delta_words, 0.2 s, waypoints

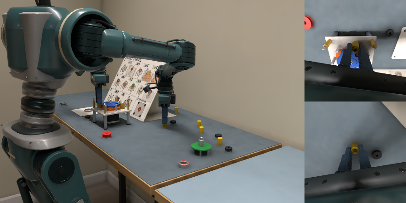R 55 424 1370, 0 100 -1, 12 1 99, 17. L -233 344 1400, 0 100 0, -35 0 94, 17. Base. Camera 455, 0 24 97, 100 0 0

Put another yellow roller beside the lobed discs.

R right 0 close 6 L down 3 tipaway 0 close 6 B500500500
